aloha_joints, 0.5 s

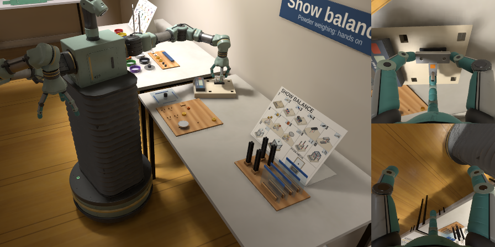R joints 124 67 -93 123 -113 135 99, 339 -328 305, 0 0 -100, 0 100 0, 142, tips 0 -82 147, 71 41 147, -71 41 147. L joints 99 100 -103 76 -125 104 24, 247 726 85, -2 2 -100, 17 99 2, 67, tips 0 45 146, 40 -23 147, -29 -17 146. Torso joints 279. Base. Camera 1520 -662 1029, -62 54 -58, 64 77 2
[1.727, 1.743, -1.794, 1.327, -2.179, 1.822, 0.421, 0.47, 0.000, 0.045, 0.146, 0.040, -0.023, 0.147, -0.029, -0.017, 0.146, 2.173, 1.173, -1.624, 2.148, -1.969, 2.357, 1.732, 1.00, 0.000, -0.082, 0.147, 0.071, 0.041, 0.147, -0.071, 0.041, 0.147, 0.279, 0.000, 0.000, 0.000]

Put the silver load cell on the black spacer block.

[1.743, 1.750, -1.802, 1.306, -2.128, 1.802, 0.423, 0.36, 0.000, 0.035, 0.145, 0.030, -0.013, 0.144, -0.025, -0.015, 0.145, 2.173, 1.173, -1.624, 2.148, -1.969, 2.357, 1.732, 1.00, 0.000, -0.082, 0.147, 0.071, 0.041, 0.147, -0.071, 0.041, 0.147, 0.279, 0.000, 0.000, 0.000]
